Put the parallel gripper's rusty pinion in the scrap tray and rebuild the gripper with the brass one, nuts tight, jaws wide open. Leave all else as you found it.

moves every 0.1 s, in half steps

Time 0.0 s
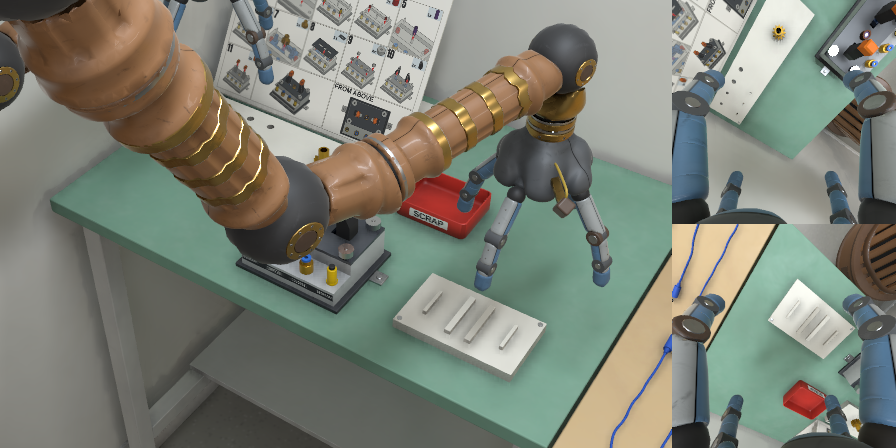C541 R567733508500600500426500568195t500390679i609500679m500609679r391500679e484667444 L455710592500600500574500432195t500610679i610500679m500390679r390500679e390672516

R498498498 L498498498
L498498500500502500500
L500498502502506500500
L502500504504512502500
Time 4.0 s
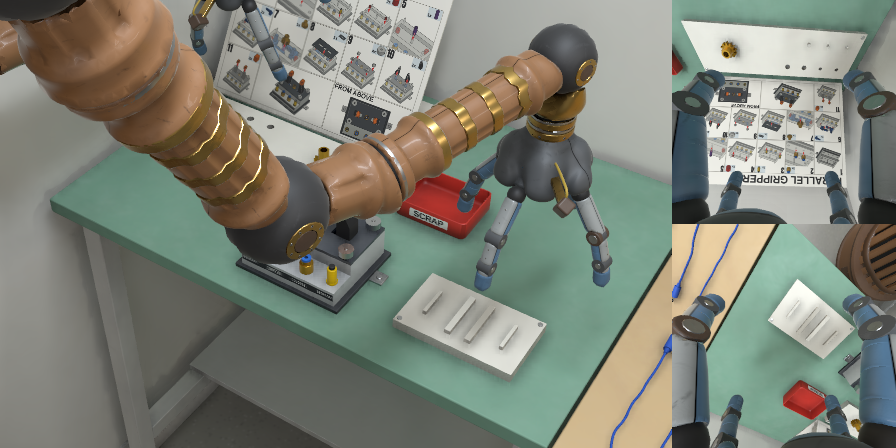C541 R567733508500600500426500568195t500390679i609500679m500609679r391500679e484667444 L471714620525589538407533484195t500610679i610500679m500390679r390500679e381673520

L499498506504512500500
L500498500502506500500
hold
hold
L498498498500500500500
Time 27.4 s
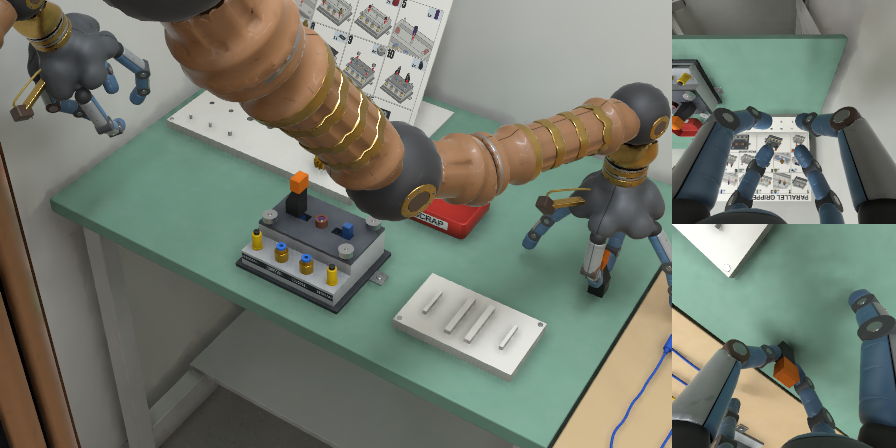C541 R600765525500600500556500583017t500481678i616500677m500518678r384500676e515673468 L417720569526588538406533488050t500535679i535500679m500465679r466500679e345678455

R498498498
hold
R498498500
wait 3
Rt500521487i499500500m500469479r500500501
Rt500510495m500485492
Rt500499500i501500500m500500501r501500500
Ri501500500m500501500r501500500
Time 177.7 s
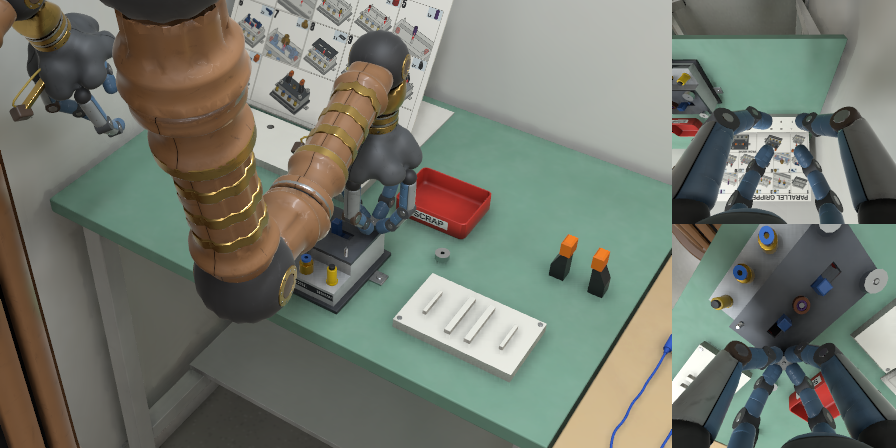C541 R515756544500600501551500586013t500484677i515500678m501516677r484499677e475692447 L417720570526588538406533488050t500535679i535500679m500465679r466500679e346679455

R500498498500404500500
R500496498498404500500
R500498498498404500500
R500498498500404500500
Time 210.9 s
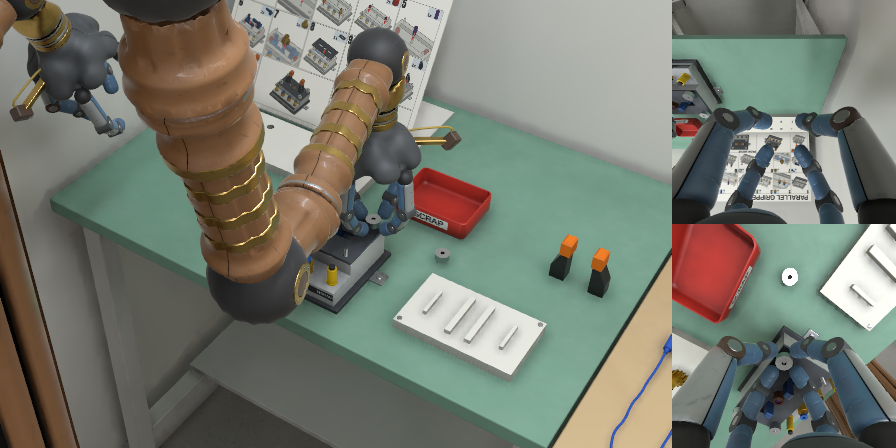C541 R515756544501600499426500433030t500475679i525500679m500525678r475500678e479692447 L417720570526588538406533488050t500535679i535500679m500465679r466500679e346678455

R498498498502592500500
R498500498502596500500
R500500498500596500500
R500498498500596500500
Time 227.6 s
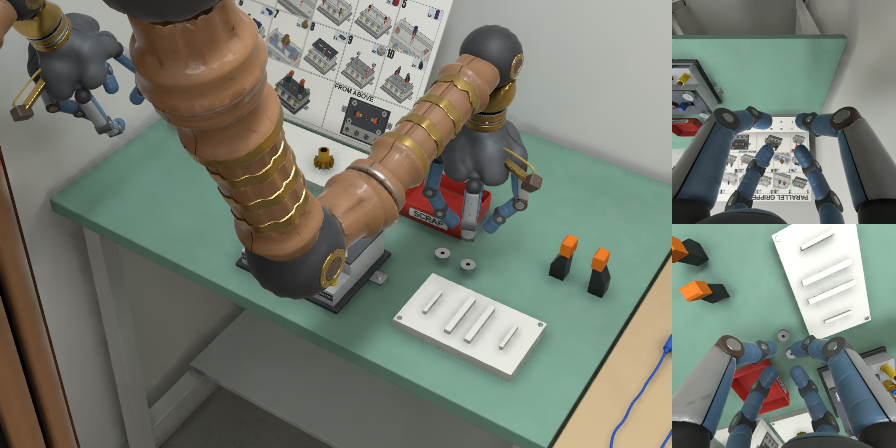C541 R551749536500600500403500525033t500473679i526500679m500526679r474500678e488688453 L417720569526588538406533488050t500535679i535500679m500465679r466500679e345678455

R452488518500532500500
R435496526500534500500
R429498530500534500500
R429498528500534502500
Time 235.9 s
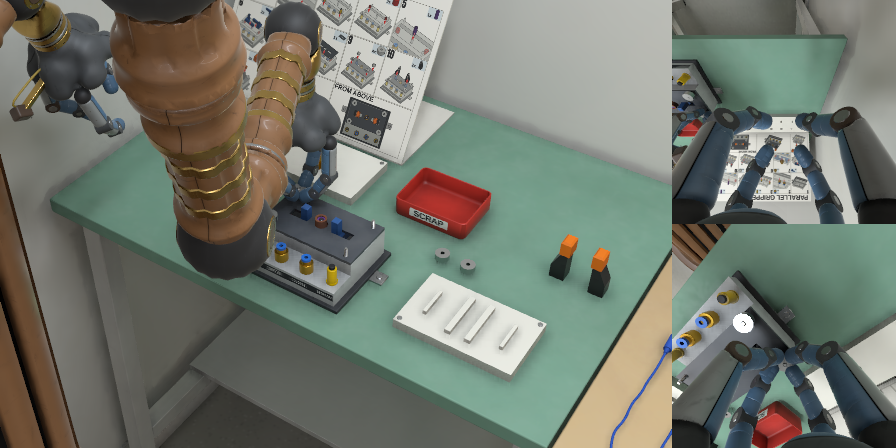C541 R486756563500600500541500591011t500486675i515500675m498517676r483494676e470688460 L417720570527588538406533488050t500535679i535500679m500465679r466500679e346679455

R500498502500400500500
R500496502500402500500i488501493m503485492r516507491
R500496502502402500500
R500498502502402500500
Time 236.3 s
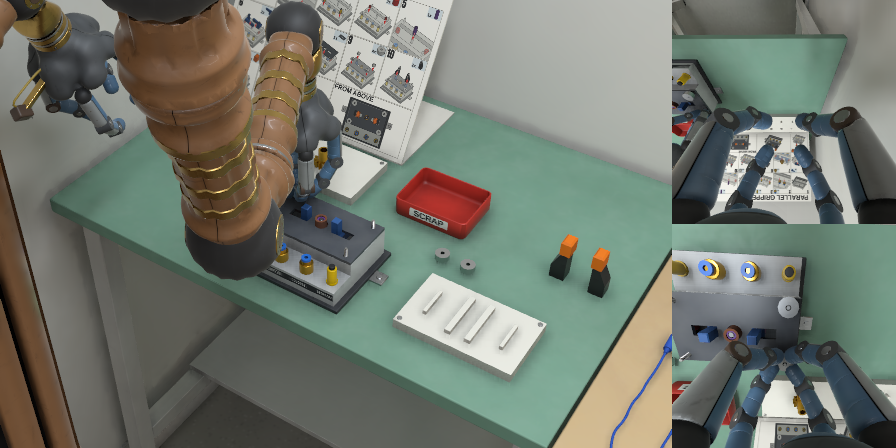C541 R487756563500600500468500595011t500486676i515499675m499517676r484494676e472688460 L417720570526588538406533488050t500535679i535500679m500465679r466500679e346679455

R498498502500402500500
R498498502500400500500
R498498502500400500500
R496498502500402500500
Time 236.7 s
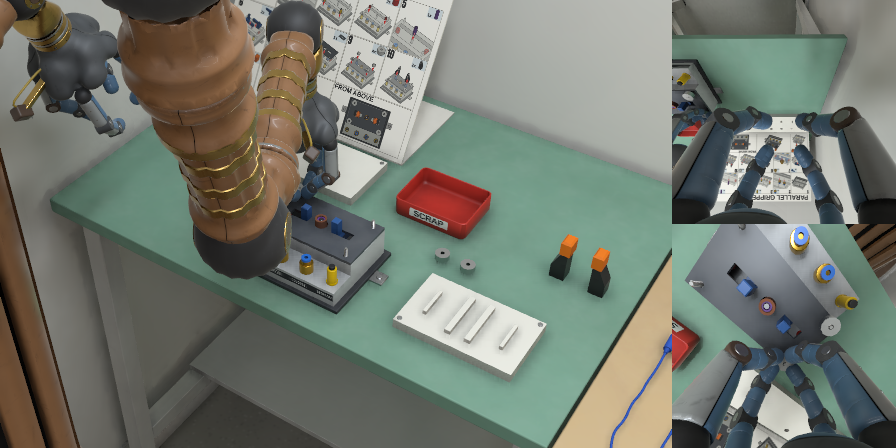C541 R487756564500600499412501547011t500486676i516499675m500517676r484494676e474688460 L417720570526588538406533488050t500535679i535500679m500465679r466500679e346678455

R496498500500402500500
R496498500500400500500
R496498500500400500500
R496498498500402500500
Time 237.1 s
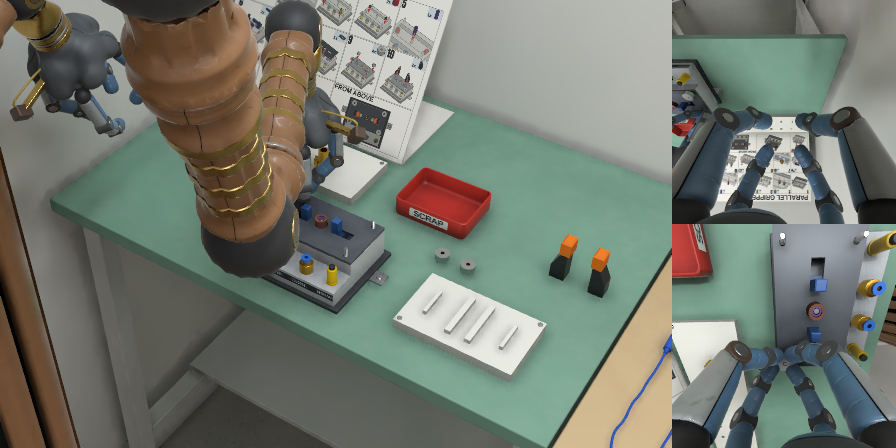C541 R487756564501600499403501474011t500486676i516499675m500517676r484494676e476688460 L417720570526588538406533488050t500535679i535500679m500465679r466500679e346678455

R496498498500402500500
R496498498500402500500
R496498496500402500500e502500500
R496498496500414502500
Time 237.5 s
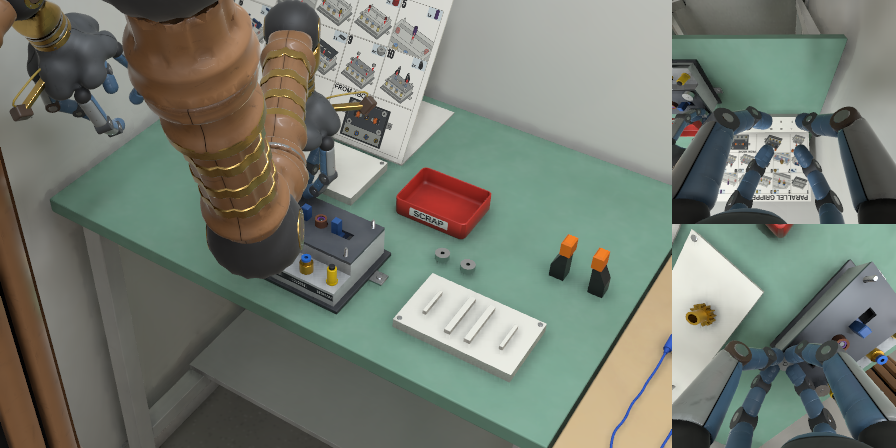C541 R487756564501600500439501421011t500486676i516499675m500517676r484494676e478688460 L417720570526588538406533488050t500535679i535500679m500465679r466500679e345678455

R498498496500432500500
R498498496500458500500t500508495i486503492m500485491r514505491
R498498496500482500500
hold
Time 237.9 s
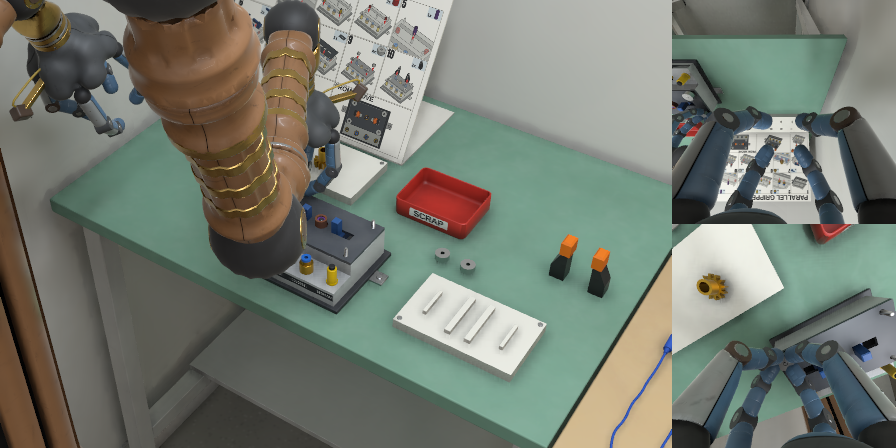C541 R486756564501600500469500405011t500486676i516499676m500517676r484494676e478688460 L417720570526588538406533488050t500535679i535500679m500465679r466500679e345678455

hold
R500498498
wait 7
Rt500507496i487503493m500486492r513504493
Rt500503498i494501497m500493496r506502497
Rt500499500i501500500m501500500r499500500
Rm500501500
Rt500498500i502500500m500501500r499500500
Rt500498500i502500500m500502500r498500500
Rt500497500i503500500m500503500r497501500
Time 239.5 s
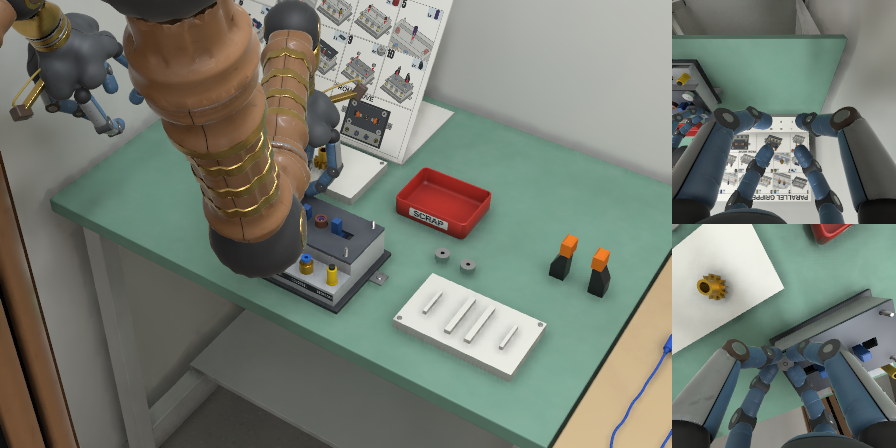C541 R486756564501600500469500405017t500483676i519499676m500520677r481494677e479688460 L417720570527588538406533488050t500535679i535500679m500465679r466500679e346678455

hold
Rt500497500m500502500r497502500
Rt500495502i503501502m500503501r497503501
Rt500495502i504501502m500503501r496504502
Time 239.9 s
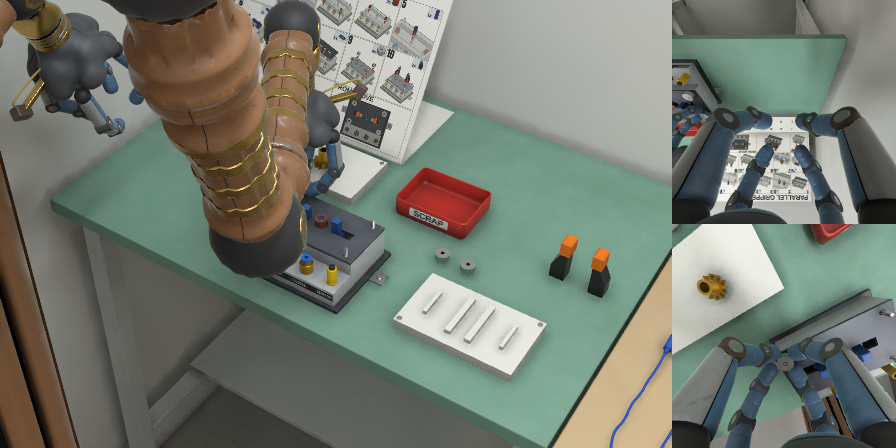C541 R486756564501600500469500405025t500478677i522500677m500523677r478497677e479688460 L417720570526588538406533488050t500535679i535500679m500465679r466500679e346678455

Rt500496502i504501502
Rt500497501m500502501r497502501
R500498496500516500500t500498501i502500501
R498498496500538500500
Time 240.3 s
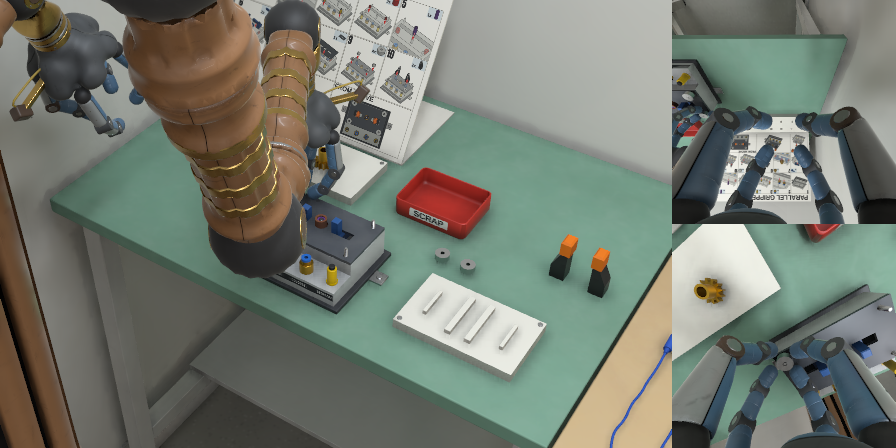C541 R486756564501600500461500408031t500475678i525500678m500525678r475499678e478688460 L417720570526588538406533488050t500535679i535500679m500465679r466500679e346678455

R498498496500562500500
R500498496502584500500
R500498496502594500500
R498498498500598500500
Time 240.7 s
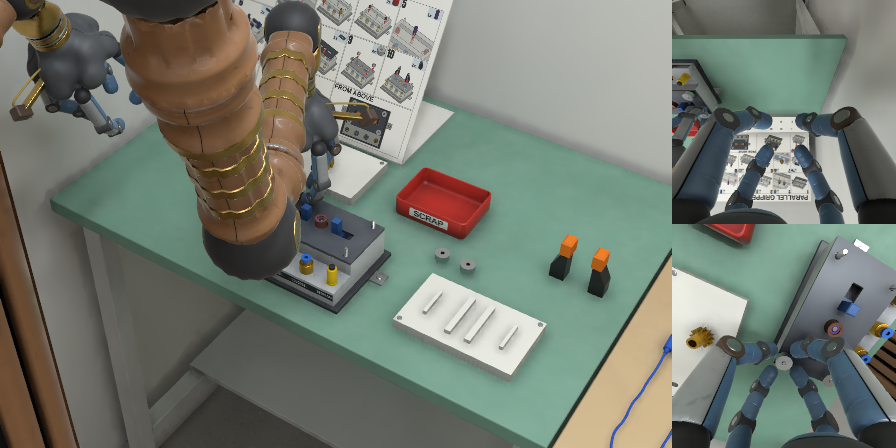C541 R486756564501600500418500442031t500474679i525500679m500525679r474499678e477688460 L417720570526588538406533488050t500535679i535500679m500465679r466500679e346678455

R498498498500598500500
R500500498500596500500
R500502496500596500500
R500500498502598500500
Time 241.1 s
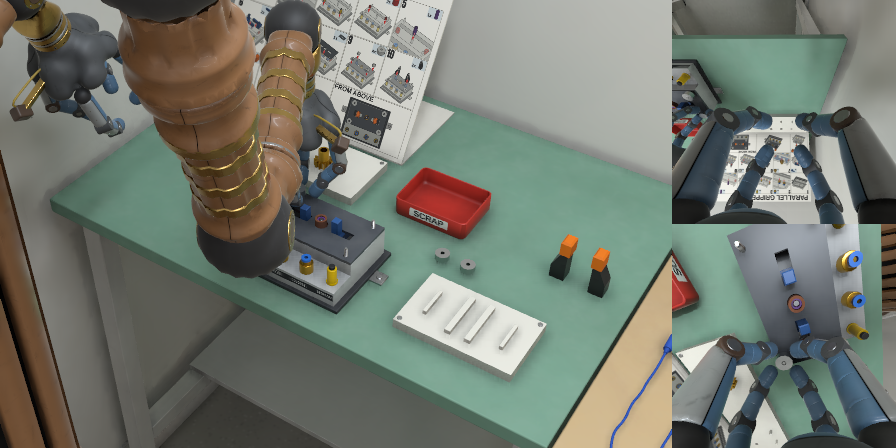C541 R486756564500600499403501522031t500475679i525500679m500525679r474499678e475688461 L417720570526588538406533488050t500535679i535500679m500465679r466500679e346678455

R500498496502598500500r500501500
R500500496500598500500
R500500496500598500500
R498498498500596500500
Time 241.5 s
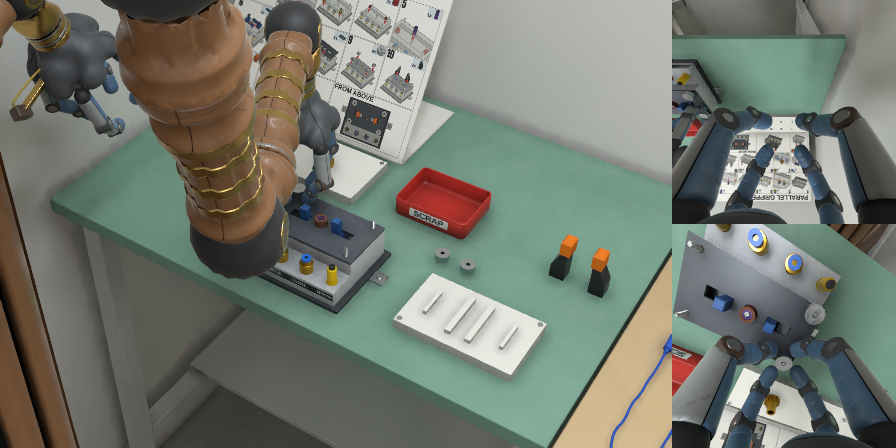C541 R486756564500600500444500583031t500475679i525500679m500525679r474500678e473688460 L417720570526588538406533488050t500535679i535500679m500465679r466500679e346678455

R500498498500596500500
R500500498502598500500
R500500498502598500500
R500498496500596502500
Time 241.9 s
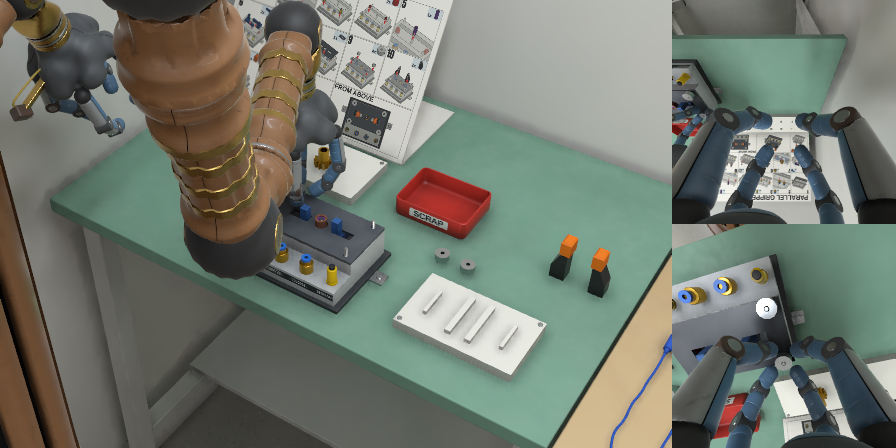C541 R486756564500600500516500599031t500475678i525500679m500525679r474500678e472688460 L417720570526588538406533488050t500535679i535500679m500465679r466500679e346678455

R500498496500596502500
R500498498502598500500
R500498498502598498500e484500501
R500498498500596500500
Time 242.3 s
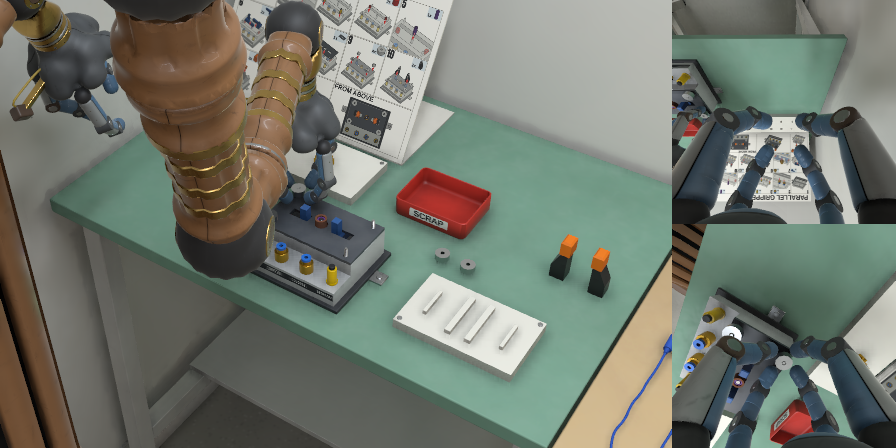C541 R486756564500600501579500562031t500475679i525500679m500525679r474500678e469688460 L417720570526588538406533488050t500535679i535500679m500465679r466500679e346678455

R498498498500596500500
R500498498500598500500
R500500498502598500500
R498502496502598500500r498496501
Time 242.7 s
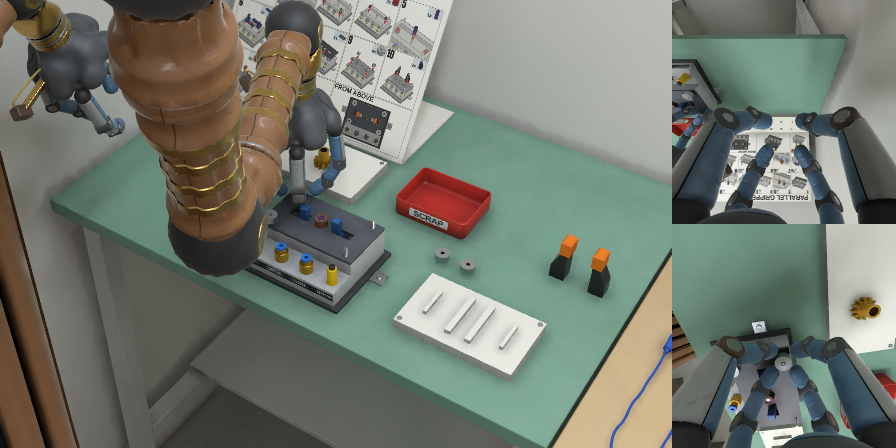C541 R486756564500600501600500492030t500475679i525500679m500525678r475501678e467688461 L417720570526588538406533488050t500535679i535500679m500465679r466500679e346678455

R498498496500596500500
R500498496500596500500
R500498498502598500500
R500498498502598500500
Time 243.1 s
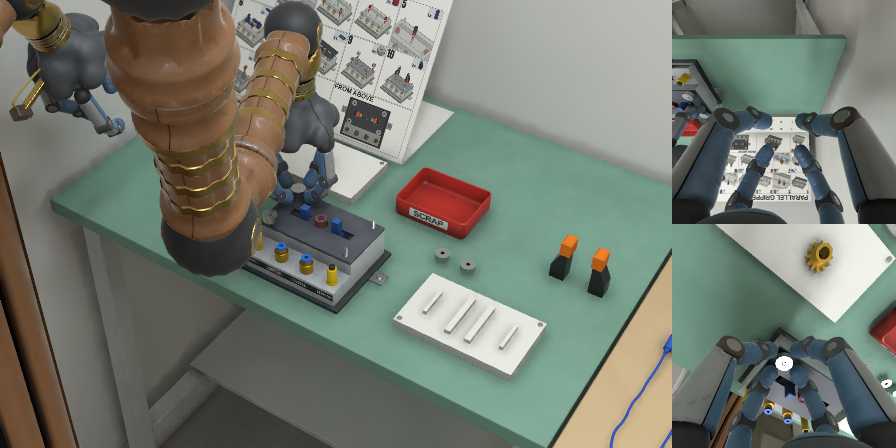C541 R486756564500600501567500426031t500475679i525500679m500525679r474499678e466688461 L417720570526588538406533488050t500535679i535500679m500465679r466500679e346678455

R500498496500596500500
R500498496500590500500
R500498498500572500500
R498500498500548500500
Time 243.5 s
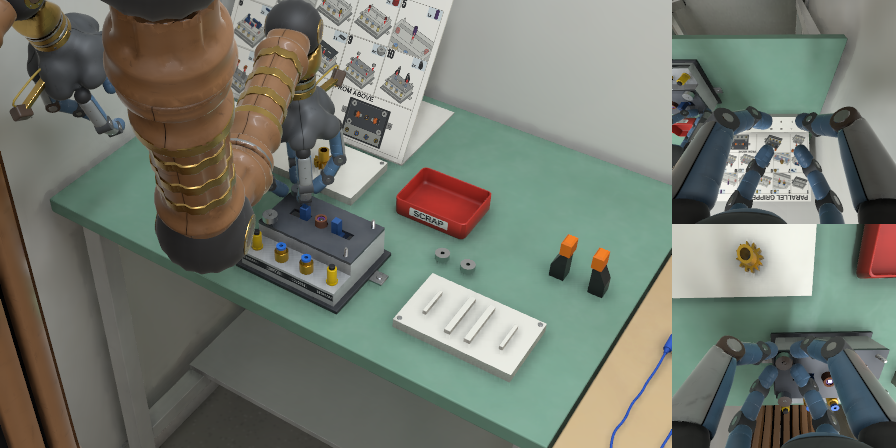C541 R486756564500600500513500401029t500475679i525500679m502524678r474499678e464687462 L417720570526588538406533488050t500535679i535500679m500465679r466500679e346678455

R498502496500524500500m496503501
Rm498503501
hold
hold
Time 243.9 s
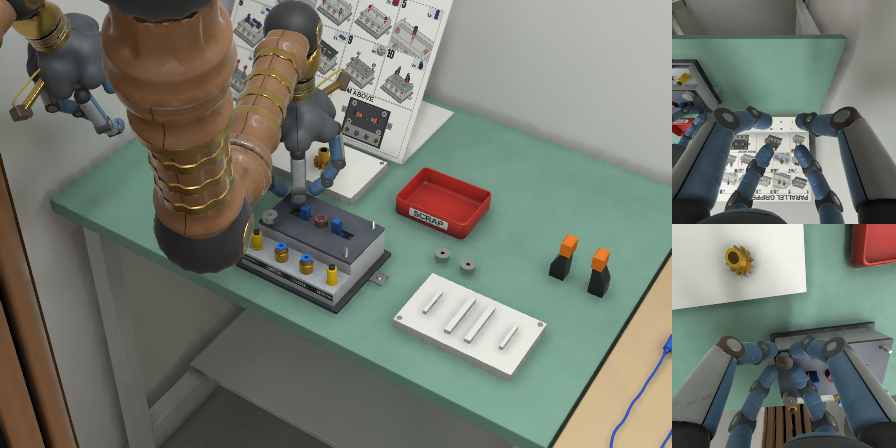C541 R486756564501600500506500400031t500475679i525500679m499526679r474499678e464687462 L417720570527588538406533488050t500535679i535500679m500465679r466500679e346678455

hold
Rt500501500i499500500m501499500r501501500
Rt500504500i496500500m501496500r504501500
R500500498m501495500
Rt500504500i495500500m501495500r504500500
Rt500504500i495500500m500495500r504500500
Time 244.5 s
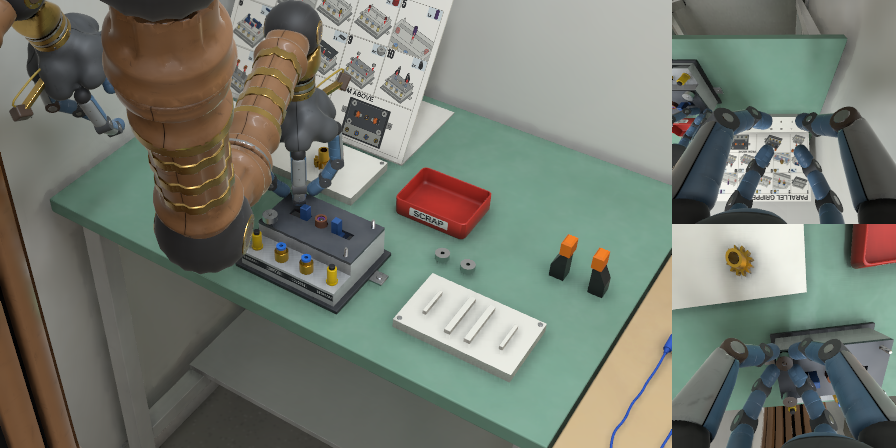C541 R486756564501600500507500400024t500478679i522500679m500522679r478500679e464687462 L417720570527588538406533488050t500535679i535500679m500465679r466500679e346678455

Rt500501500i499500500m500499500r501500500
Rt500503498i494500497m500494497r505500497
Rt500507495i488500493m500488493r512500493
Rt500510494i484500490m500483490r516500491
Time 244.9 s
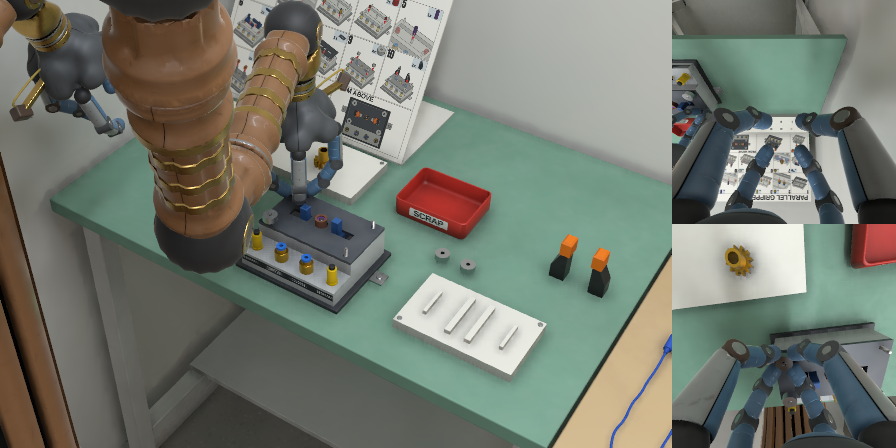C541 R486756564501600500507500400019t500481677i519500678m500519678r481500678e464687462 L417720570526588538406533488050t500535679i535500679m500465679r466500679e346678455

Rm500484491
Rr514500492
Rt500507496i487500493m500487493r512500493
R500498498500498500500t500505497i491500495m500491495r509500495
R500496498500482500500
R500496498502460500500
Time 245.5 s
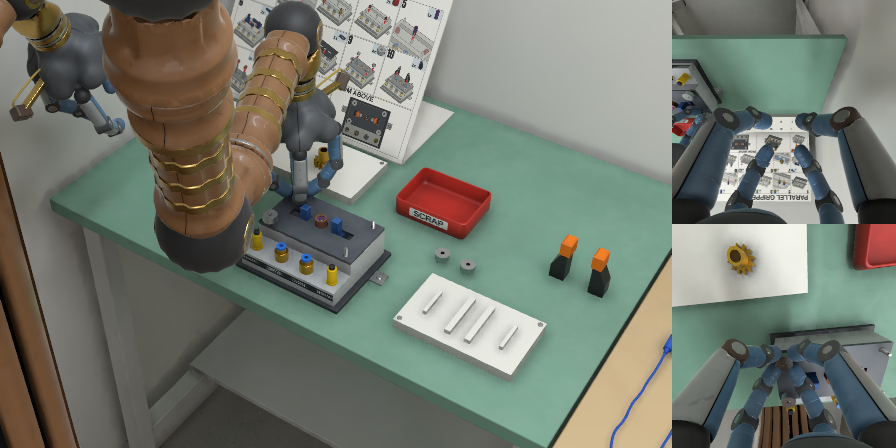C541 R486756564500600500512500401018t500481677i519500678m500519678r481500677e464687462 L417720570527588538406533488050t500535679i535500679m500465679r466500679e346678455

R500496498502436500500t500506497i489499494m500489494r510501495
R500496498500414498500t500507496i488499493m501487493r512501494
R500498498500404500500t500509495i486499492m501485492r514502492
R500498498500402500500
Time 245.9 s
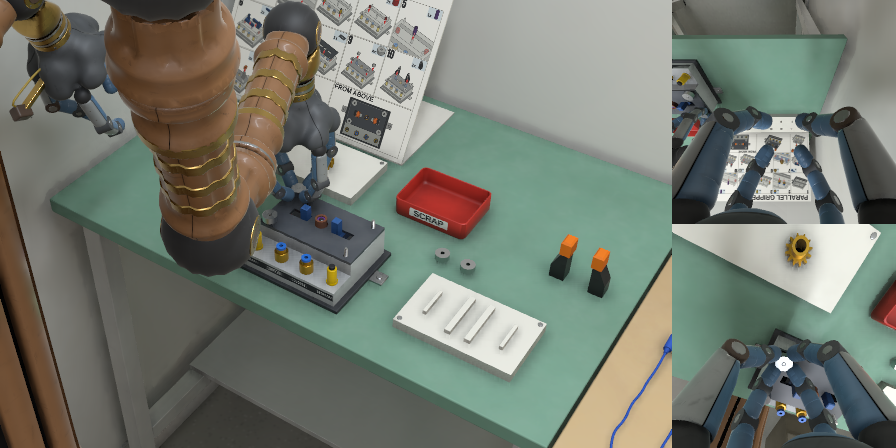C541 R486756564501600500566500425018t500481677i519500677m500519678r481500677e466688461 L417720570527588538406533488050t500535679i535500679m500465679r466500679e346678455

R500496498500402500500i486499492
R500496498500404500500
R498498498500404500500
R500496498500402500500e502500500
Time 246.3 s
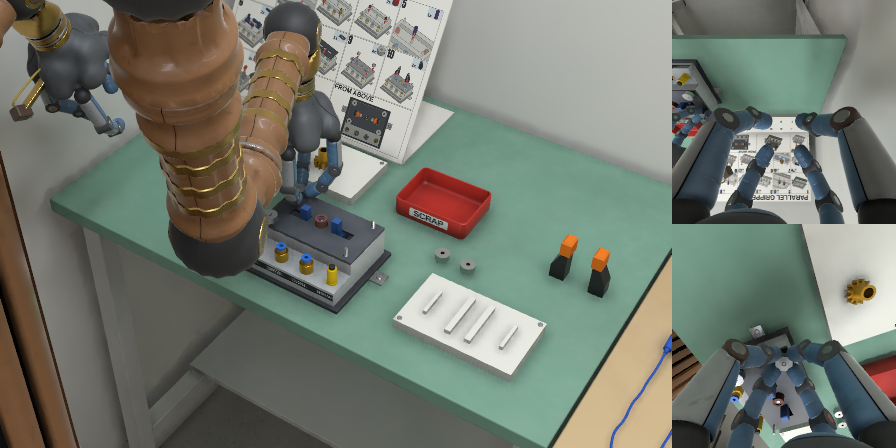C541 R486756564501600500598499481018t500481677i519500677m500519677r481500677e468688461 L417720570527588538406533488050t500535679i535500679m500465679r466500679e345678455

R500496498500402500500
R498496498500402500500
R500496498500402500500
R500496500500402500500
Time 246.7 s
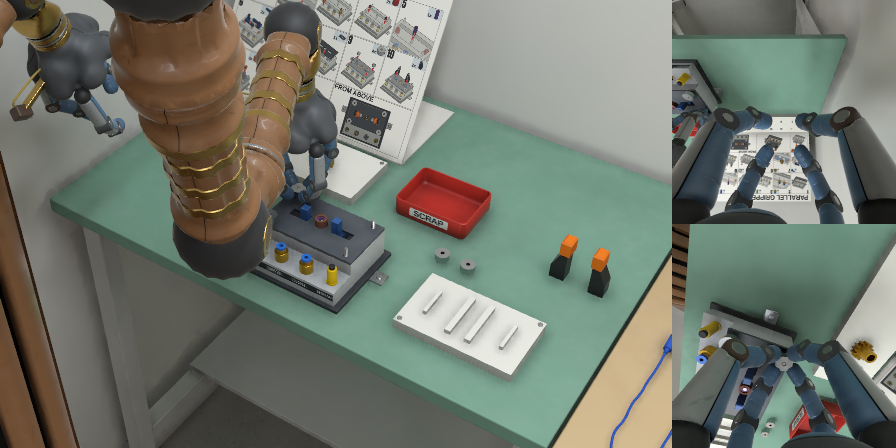C541 R486756564500600501579499561018t500481677i519500677m500519678r481500677e469688460 L417720570527588538406533488050t500535679i535500679m500465679r466500679e346678455

R500496500500404500500
R498496500500404500500
R498496498500402500500
R500496498500402500500
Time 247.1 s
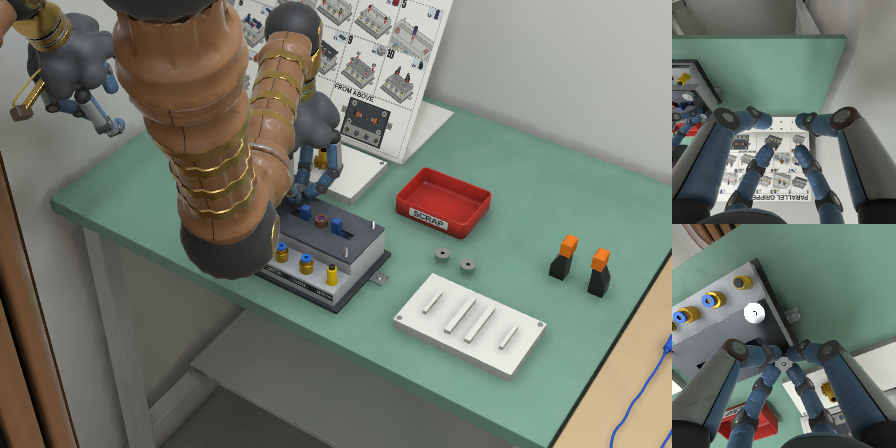C541 R486756564500600501526499597018t500481677i519500677m500519677r481500677e471688460 L417720570527588538406533488050t500535679i535500679m500465679r466500679e346678455

R500498500498402500500i486498492
R498496500498404500500
R498496498500404500500
R500496498500402500500
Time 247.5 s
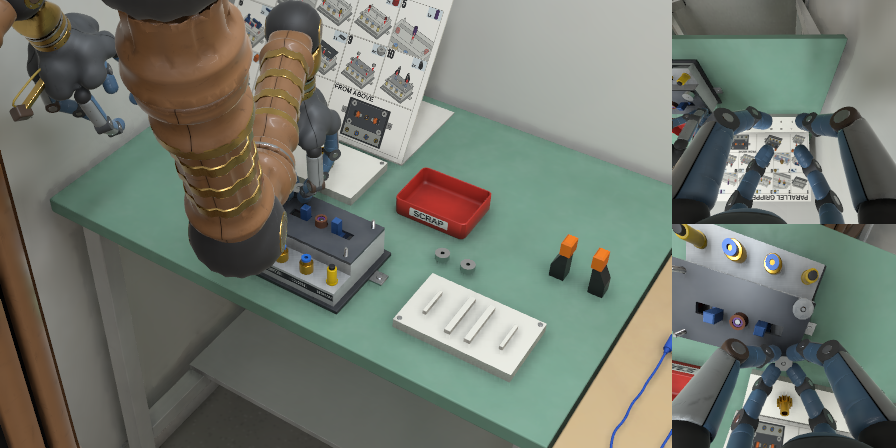C541 R486756564500600500445500584018t500481677i519499677m500518677r481500677e473688461 L417720570526588538406533488050t500535679i535500679m500465679r466500679e346678455

R498496498500402500500
R500498498500402500500
R500498498500402500500
R500498498500404500500
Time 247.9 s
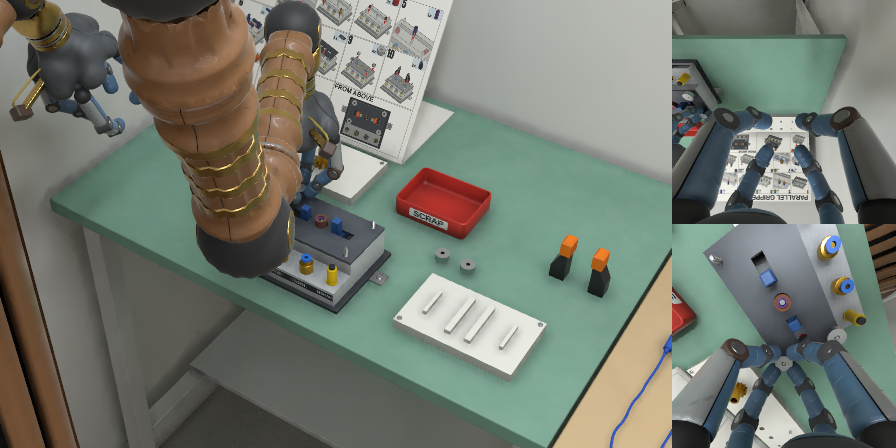C541 R486756564500600499403501523018t500481677i519499677m500518677r481500677e475688460 L417720570527588538406533488050t500535679i535500679m500465679r466500679e345678455

R500498498500404500500
R500498498500402500500
R500498498500402500500e502500500
R500498498500404500500m499486492r513502493
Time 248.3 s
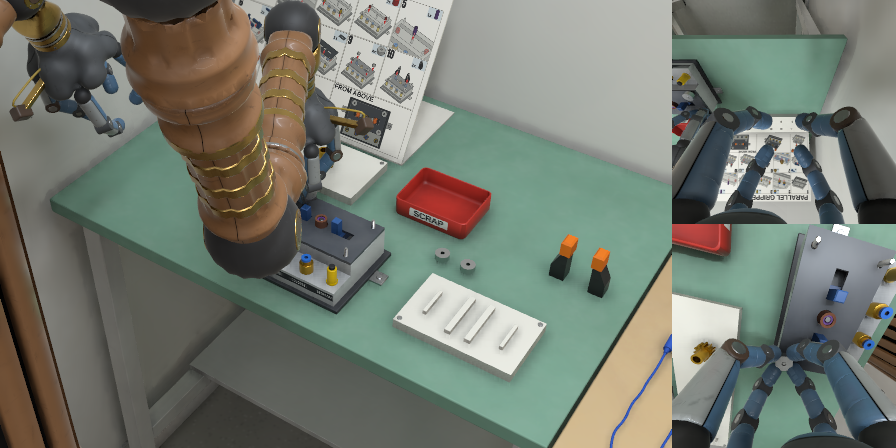C541 R486756564501600499413500451018t500481677i519499677m501518677r481500677e477688460 L417720570526588538406533488050t500535679i535500679m500465679r466500679e345678455

R500498498500404500500
R500498498500412500500
R500498498500430500500
R500496498500454500500
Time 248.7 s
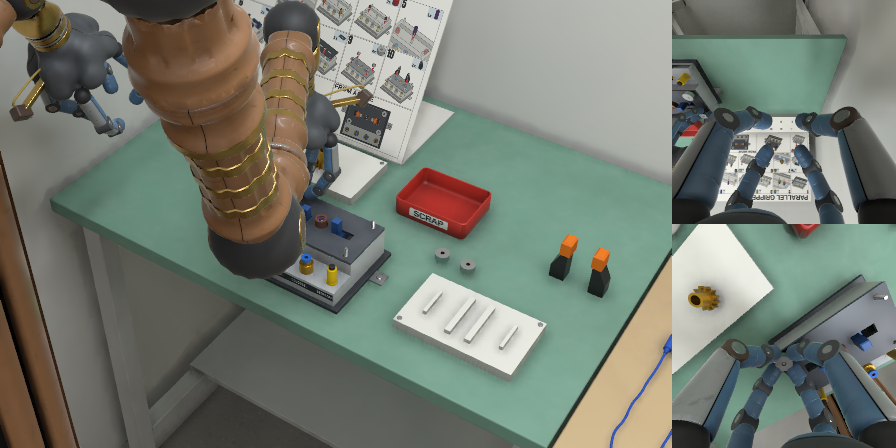C541 R486756564501600499460500408018t500481677i519499677m500519677r481500677e478688460 L417720570527588538406533488050t500535679i535500679m500465679r466500679e346678455

R500498498502478500500
hold
hold
Rt500507496i488499494m498489494r510501495
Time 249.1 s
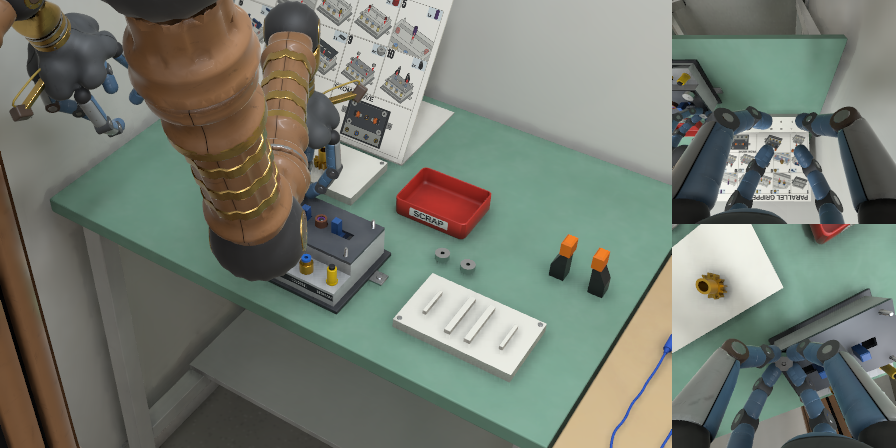C541 R486756564501600500469501405018t500481677i519499677m500519677r481500677e479688459 L417720570527588538406533488050t500535679i535500679m500465679r466500679e346678455

Rt500503499i496500498m499496498r504501498
Rt500499500i501500500m500501500r499500500
Ri501500500m500501500r499500500
R498498498t500498500i502500500m500501500r498500500
Rt500498500m500501500
hold
Rm500501499
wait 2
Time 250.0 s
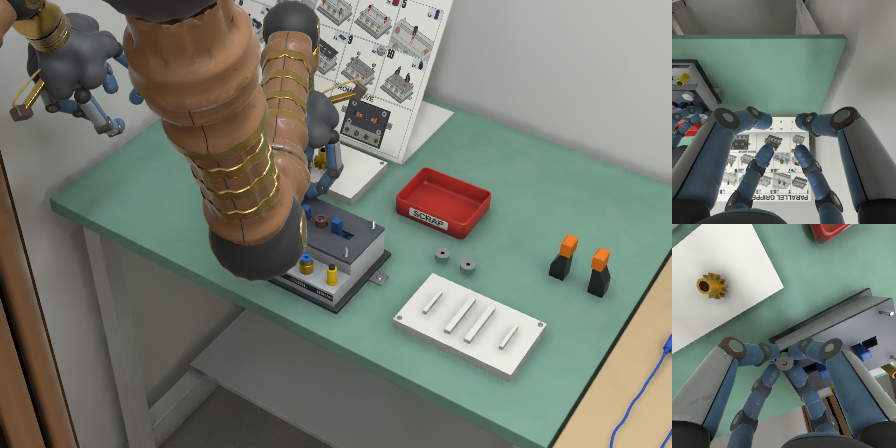C541 R486756564501600500469501405024t500478677i522500678m501522677r478500677e479688459 L417720570526588538406533488050t500535679i535500679m500465679r466500679e346678455

R500498498500502500500
R500498498500520500500
R500498498500542500500
R500498496500568500500
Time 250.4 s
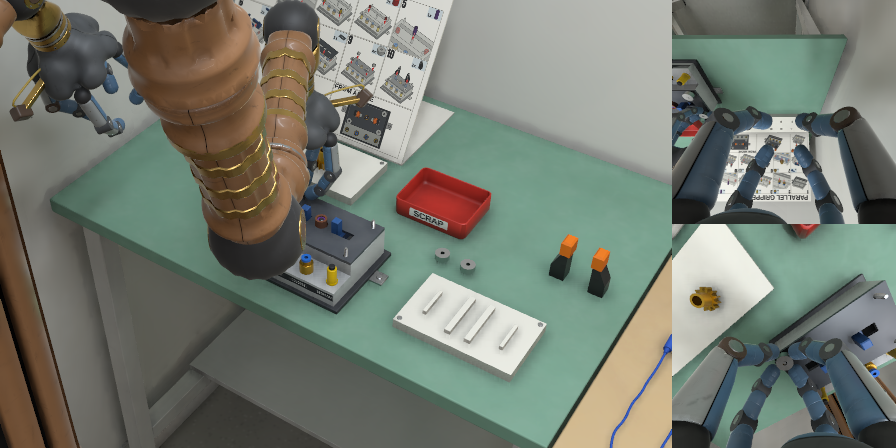C541 R486756564501600500454501411025t500478677i522500678m501522677r478500677e478688460 L417720570526588538406533488050t500535679i535500679m500465679r466500679e346678455

R500498496500588500500t500499500i501500500m500501501r499500500
R500500498500596500500t500498500i502500500m500502501r498500500
R500500498500596500500t500497501i503500501m500503501r497500501
R500500498502596500500r497500501
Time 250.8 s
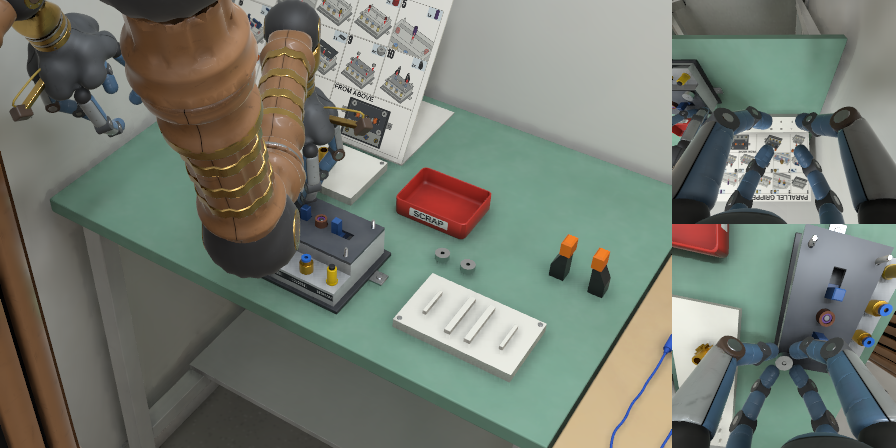C541 R486756564501600499404500471029t500476678i524499678m501524678r476500678e477688460 L417720570526588538406533488050t500535679i535500679m500465679r466500679e346678455

R500500498502598500500m499502501
R498500496500598500500i503502501
R500498496500598500500
R500498498500596500500
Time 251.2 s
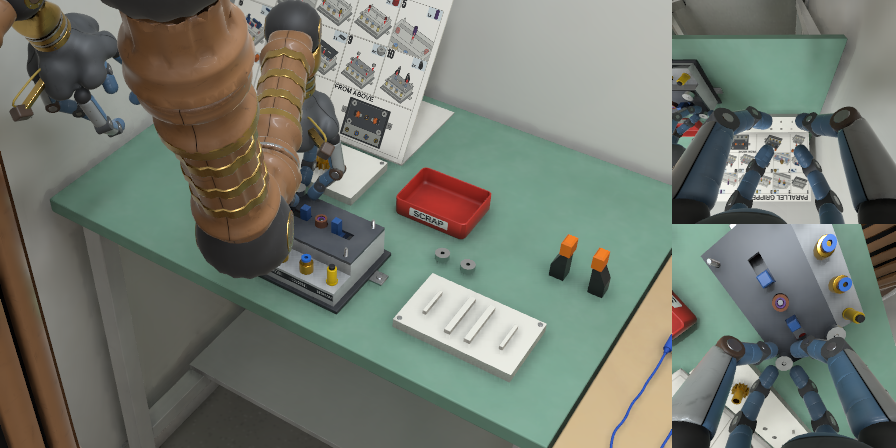C541 R486756564500600499410501544031t500475678i526500679m500526679r475500678e475688460 L417720570526588538406533488050t500535679i535500679m500465679r466500679e346678455

R500498498502596500500
R498498498502598500500
R500500496500598500500
R500500496500596500500
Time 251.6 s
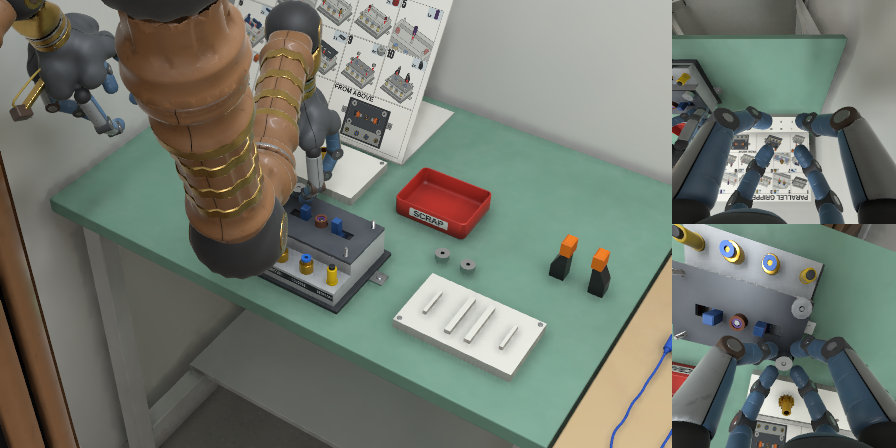C541 R486756564500600500456500590031t500475678i526500679m500526679r475500678e473688460 L417720570526588538406533488050t500535679i535500679m500465679r466500679e346678455

R500498498502596500500
R500498498502598500500e486500503
R498498498500598502500
R498498498500596502500
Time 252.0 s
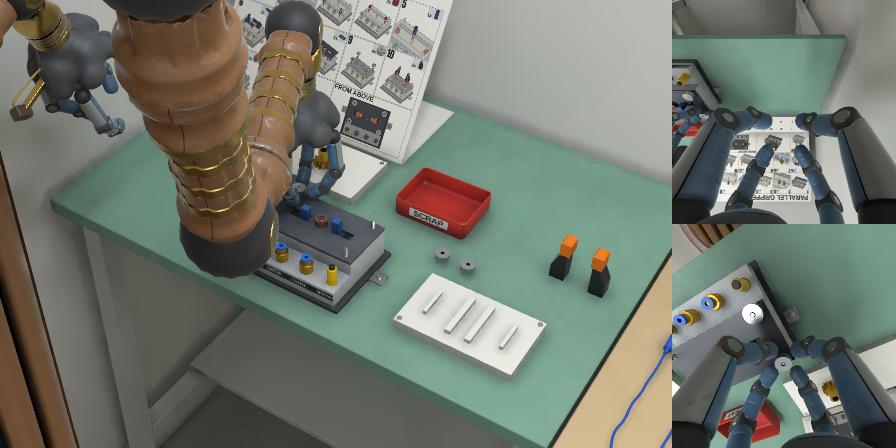C541 R486756564499600500537500593031t500475678i526500679m500526679r475500678e471688461 L417720570526588538406533488050t500535679i535500679m500465679r466500679e346678455

R500498498500596500500
R500498498500598500500
R500498498502598500500
R500500496502598500500
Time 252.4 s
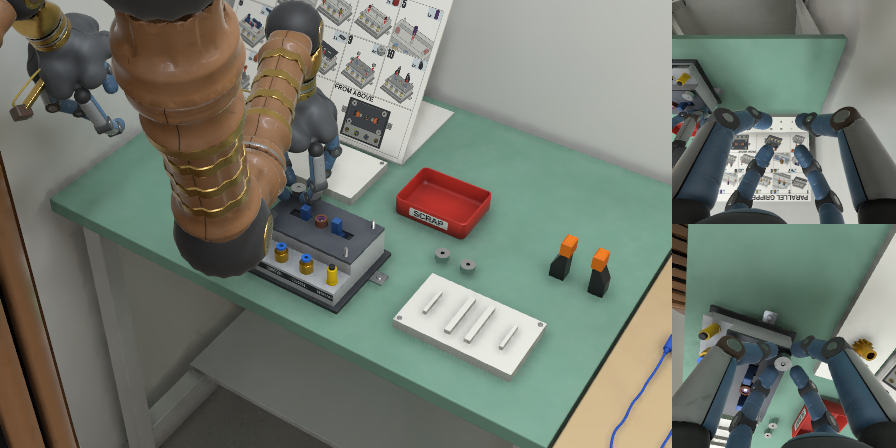C541 R486756564500600501591500543031t500475678i526500679m500526679r475500678e469688461 L417720570526588538406533488050t500535679i535500679m500465679r466500679e346678455

R500500496500596500500
R500498496500596500500r499499501
R498500496500598500500r497496502
R498498498500598500500
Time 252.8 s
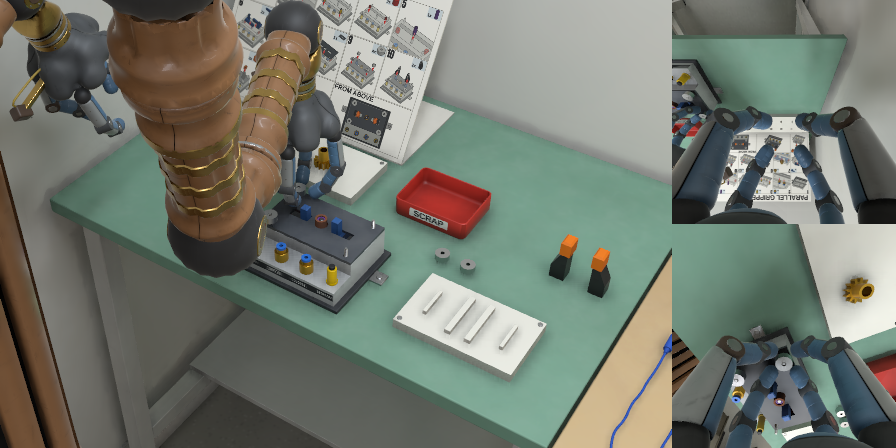C541 R486756564500600500595500470031t500475678i526500679m500526679r474500679e467688461 L417720570526588538406533488050t500535679i535500679m500465679r466500679e346678455

R500498498500598500500r499500500
R500498498502596498500
R500498498502596498500
R500498496500598500500
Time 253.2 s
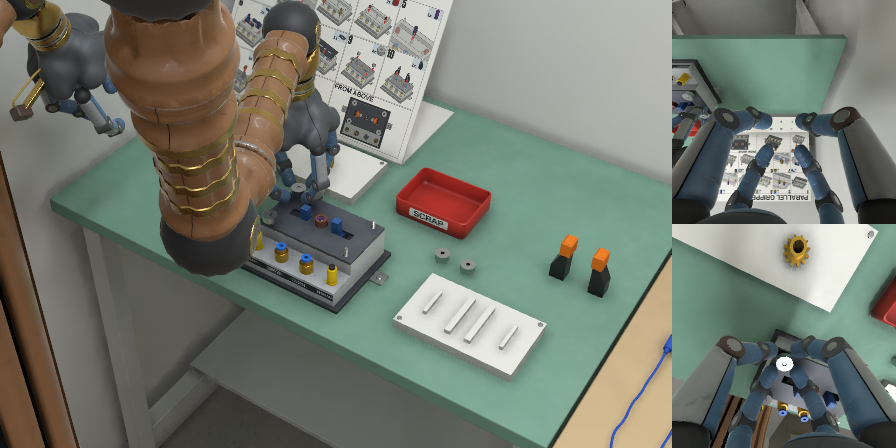C541 R486756564501600501557500418031t500475678i526500679m500526679r474500679e465688461 L417720570526588538406533488050t500535679i535500679m500465679r466500679e346678455

R500498496500588500500
R498498498500568500500e486498505
R498500496500542500500
R498502496500518500500
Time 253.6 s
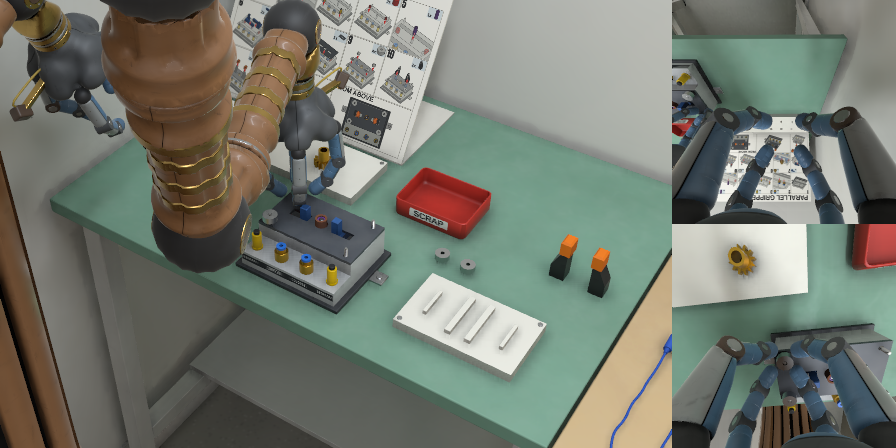C541 R486756564501600500508500400031t500475678i526500679m500525679r474500679e463687462 L417720570526588538406533488050t500535679i535500679m500465679r466500679e346678455

hold
hold
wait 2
Rt500504500i495500500m500495500r505500500
hold
